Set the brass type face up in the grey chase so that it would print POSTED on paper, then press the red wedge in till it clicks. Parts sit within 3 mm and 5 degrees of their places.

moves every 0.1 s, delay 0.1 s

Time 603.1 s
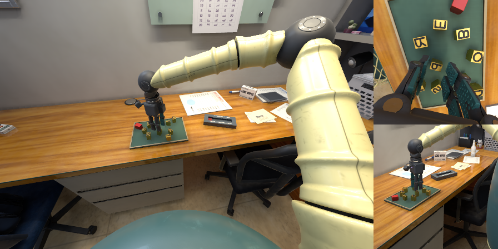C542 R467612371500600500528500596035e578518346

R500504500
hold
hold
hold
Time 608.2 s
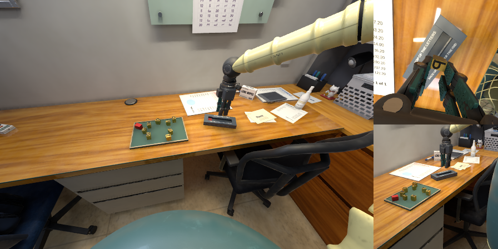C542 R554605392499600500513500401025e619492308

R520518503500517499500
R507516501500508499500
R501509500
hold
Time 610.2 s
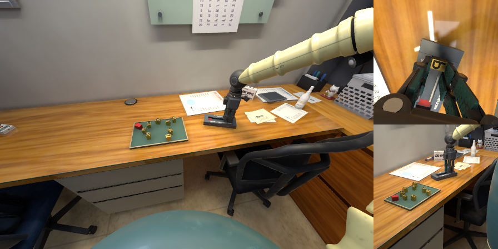C542 R565619393500600500481500402026e620494309

hold
hold
hold
R499494500
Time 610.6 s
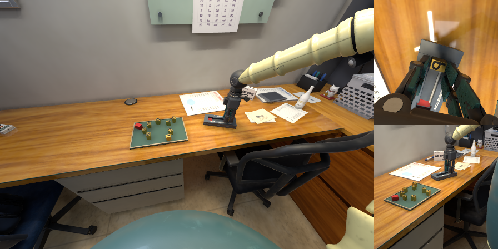C542 R565619393500600500481500402035e620494309

R499488500
R496478499500499500500
R490472499500496500500
R474479501500488500500
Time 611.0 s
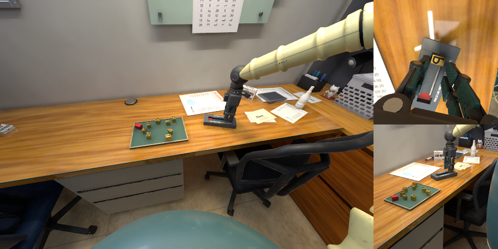C542 R564612393500600500483500401035e620492307

R457491502500481499500
R443499502500475499500
R436501501500472500500
R435500501500471500500
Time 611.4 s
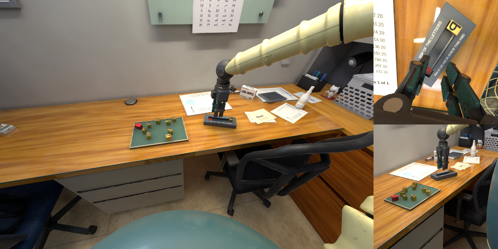C542 R544608394501600500514500401035e613492312

R435500501500471501500
R434500501500471501500
R434501501500470501500
R434501502500470500500
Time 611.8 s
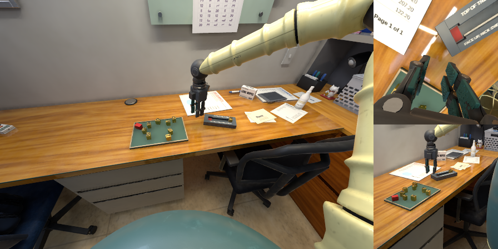C542 R515608395500600500555500417035e599495324

R435500502500471500500
R435500502500471501500
R435500501500471501500
R436501501500472501500
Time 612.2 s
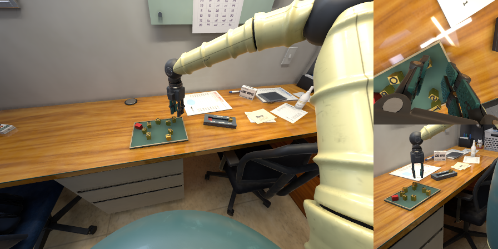C542 R491608396501600500583499445035e582502335

R439502501501473501500
R453508501501479501500
R469513501500487501500
R486513501500493501500
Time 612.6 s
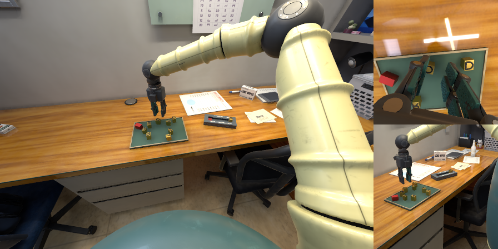C542 R464610396501600500598499483035e565510343

R496509501
hold
hold
hold
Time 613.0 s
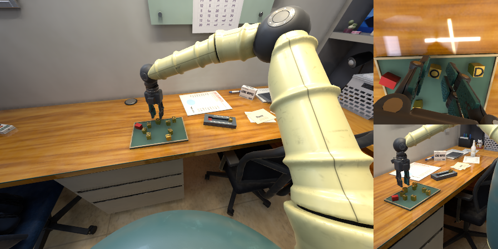C542 R461613396500600500599500487035e561514345

hold
hold
R501500500
hold
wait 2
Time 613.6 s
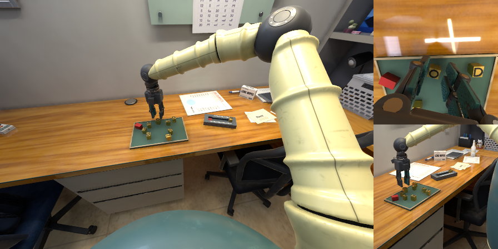C542 R462613396500600500599500486035e562514345

R500504500
R500508500
R500513500
R500514500
R500511500
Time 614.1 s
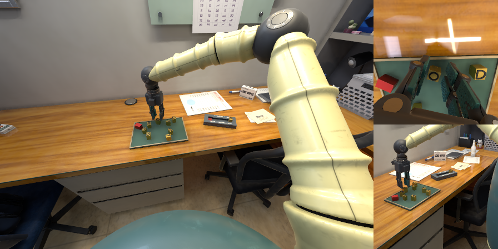C542 R462617397500600500599500487035e561515346

R500507500
hold
hold
R500500500500501500465
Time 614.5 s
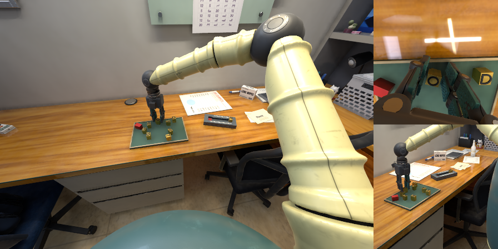C542 R462620397500600500599500486035e561517347

hold
hold
hold
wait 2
R499495500
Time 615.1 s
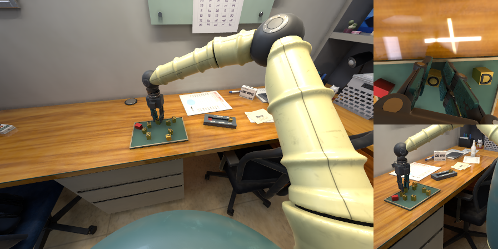C542 R462620397500600500599500486025e561517347

R499487500
R500473499
R503463499500498500500
R514468499500493500500
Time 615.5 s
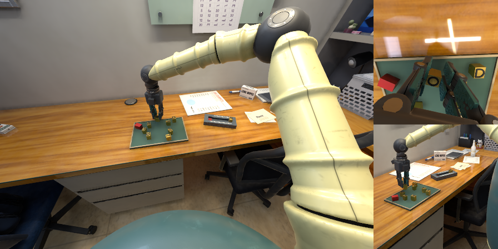C542 R462615396500600500599500486025e562514345

R527481499500488500500
R545492500500481500500
R559497500500474500500e555502493
R565499499500472500500e560506491
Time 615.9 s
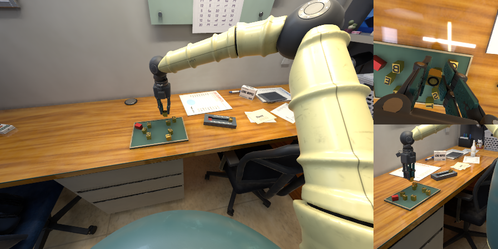C542 R473605396500600500600500504025e575511342

R565499499500471499500
R565500499499471499500
R565499499499471499500
R565499498500471499500
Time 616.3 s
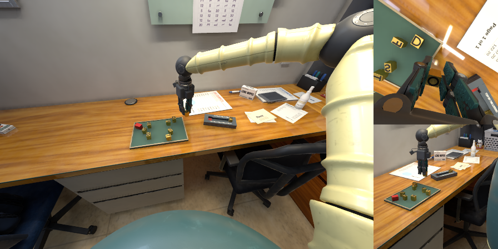C542 R505605396499600500586500551025e602515337

R564499498500472499500
R565500499500471499500
R565500499500471499500
R564499499499472499500
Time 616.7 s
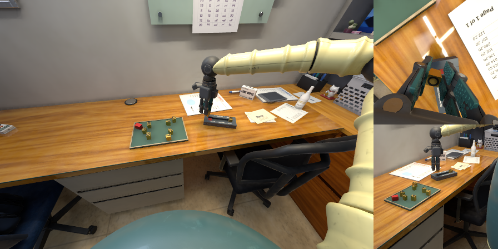C542 R530605395499600501560500580025e627522327

R560500499499473499500
R547506500500479499500
R532511500500486499500
R515510500500492499500
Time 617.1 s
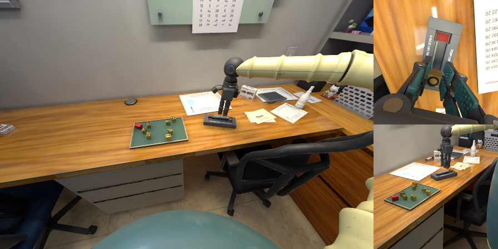C542 R557607395499600500523500597025e645529316

R505506500
R500503500
hold
hold
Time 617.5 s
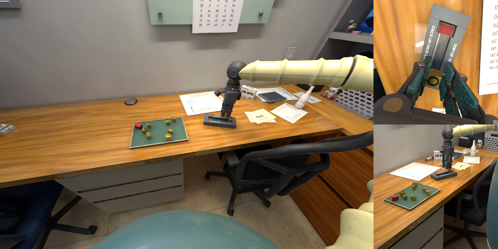C542 R560610395500600500519500598025e648532315

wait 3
R498499499
hold
hold
R500499500
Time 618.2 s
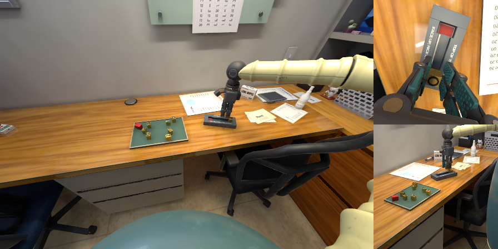C542 R560610395500600500519500598025e648532315

hold
R500500500
R500505500
R500511500
R501515500
R501516500
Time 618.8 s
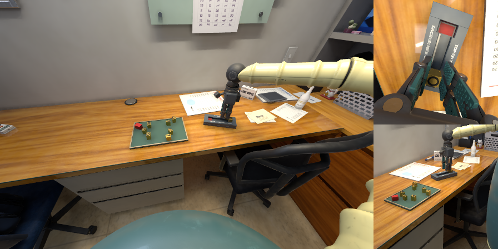C542 R560613395500600500519500598025e648533315

R501513499
R501508499
R501504499
R500502500500500500514
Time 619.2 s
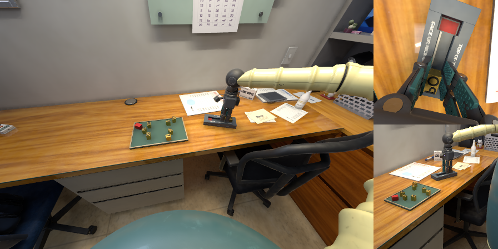C542 R560618394500600500519500598025e648535316

R500501500499500500509
hold
R500500500500500500500
hold
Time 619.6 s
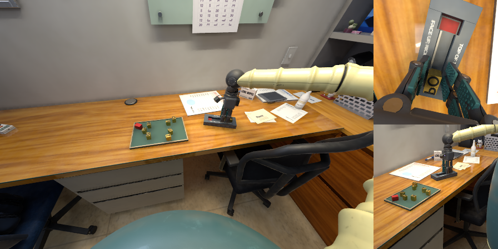C542 R561619394500600500519500598035e648535316

hold
hold
R499494500
R499487499
R496477498500503500500e499493497
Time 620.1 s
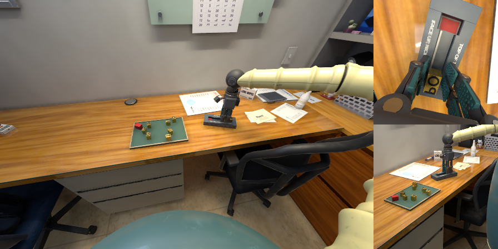C542 R561618394500600500519500598035e648535316

R491472497500508500500e496489498
R476480494500520500500e487484505
R461492490500532500500e477481512
R454499488499539500500e470479516
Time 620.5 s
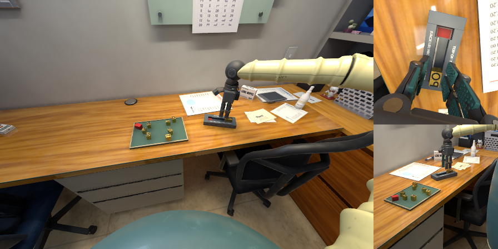C542 R555608393499600500534500594035e645530316

R451500487499542500500e467478516
R451499487500543500500e465477515
R451499486500543500500
R450500486500543501500
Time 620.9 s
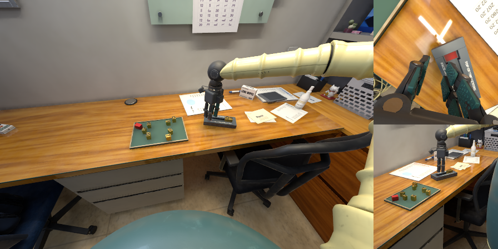C542 R535608388500600500582500557035e631520323

R449500486500544501500
R449500486500545501500
R449499487500545500500
R448499486500545500500
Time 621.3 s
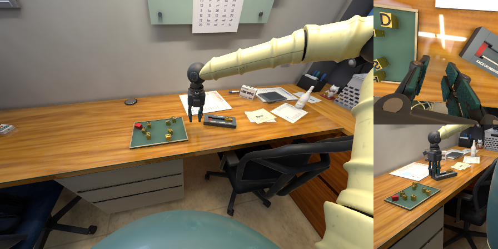C542 R515608382500600500600500502035e611508328

R447499486500545501500
R453503487500541501500
R465510490500531501500
R479513494500519501500
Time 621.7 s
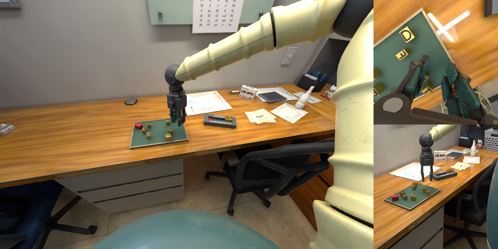C542 R493608377501600500579500438035e587497329

R491511498500509501500
R498506500
hold
hold
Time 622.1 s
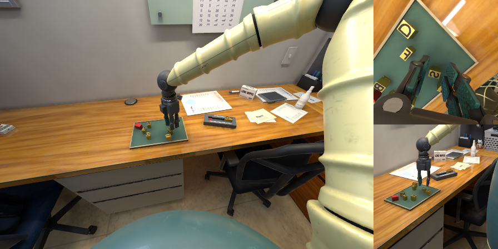C542 R485613374500600500561500420035e579495330

hold
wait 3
R501500500
hold
hold
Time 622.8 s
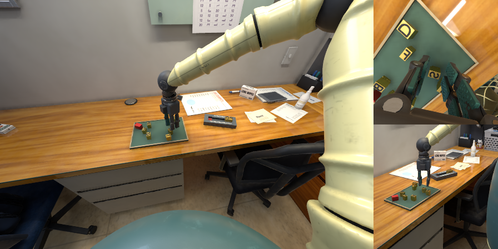C542 R485613374500600500561500421035e580495330

hold
R500504499
R500509499500501500500
R500513500
R500514500
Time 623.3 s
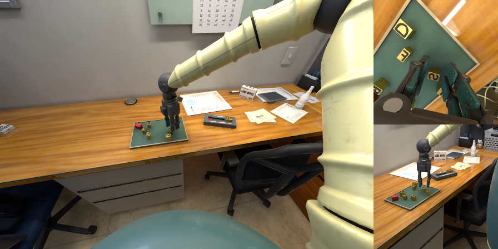C542 R485616374500600500560500420035e579496330

R500512499
R500507499
R500503500
hold
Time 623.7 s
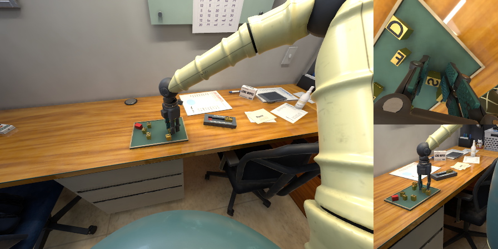C542 R485620374500600500560500420035e578498332

R499500500500500500465
hold
hold
hold
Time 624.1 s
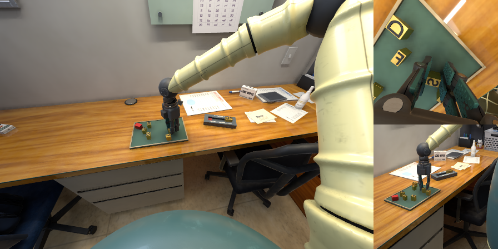C542 R485620374500600500560500420025e578498332

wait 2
R500494500
R501485500
R501471500500499500500
R503462501500496500500
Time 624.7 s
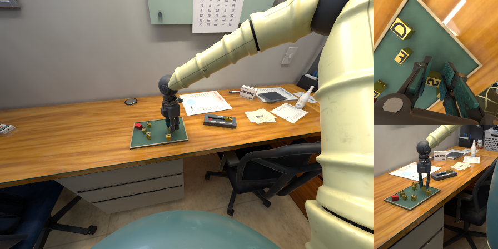C542 R485616374500600500560500420025e579497331

R514470504500486499500
R528484508500474499500
R540495513499464500500
R545499515499457500500
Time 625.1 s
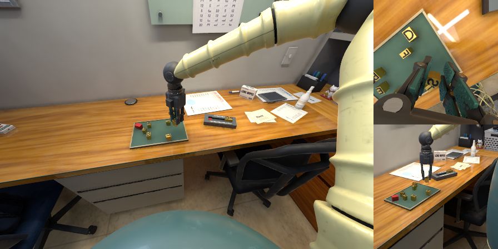C542 R494605377500600500581500441025e589496328

R548500515500454500500
R548500515501454500500
R547500515500454500500
R546499514500455499500
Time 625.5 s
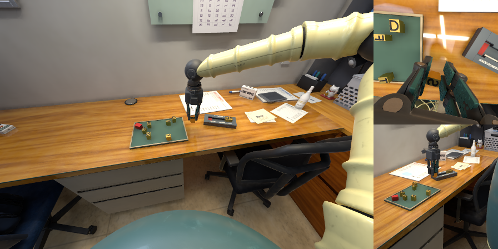C542 R515605383499600500600501506025e612509328

R546500514500456499500
R545499514500456499500
R545500515500456499500
R544500514500457500500
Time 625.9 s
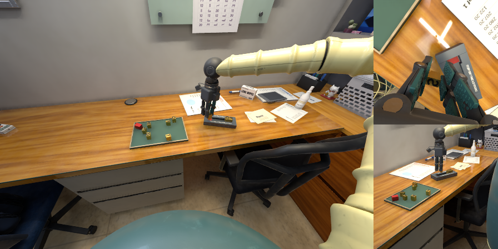C542 R535605390500600500574500567025e630520324

R541500513501459500500
R535505511501466499500
R525510508500475499500
R513510505500485499500
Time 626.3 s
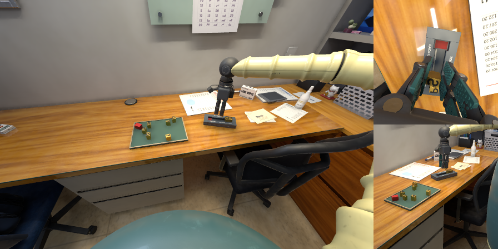C542 R552607395500600500527500596025e642529319

R504507501
hold
hold
hold
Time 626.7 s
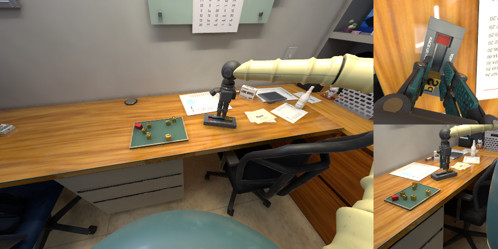C542 R554609396500600500519500598025e644532319

R500500500
R500503500
R500507500
R501512500
R502515500
